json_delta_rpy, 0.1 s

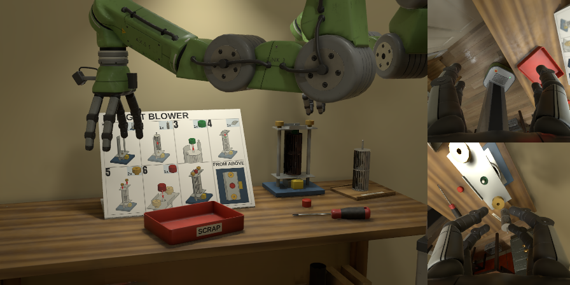R 525 -476 1111, -13 -7 -99, 43 -90 0, 35, tips 18 -25 146, 18 25 146, -18 25 146, -18 -25 146. L 516 279 1113, 0 0 -100, 45 -89 0, 126, tips 18 74 147, 18 -74 147, -18 -74 147, -18 74 147. Base. Camera -372 916 1298, 68 -71 -18, -72 -69 0

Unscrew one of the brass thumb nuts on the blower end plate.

{"right": {"position": {"x": 0.0, "y": 0.3, "z": -7.3}, "rotation": {"roll": 0.0, "pitch": 0.0, "yaw": 0.5}}}
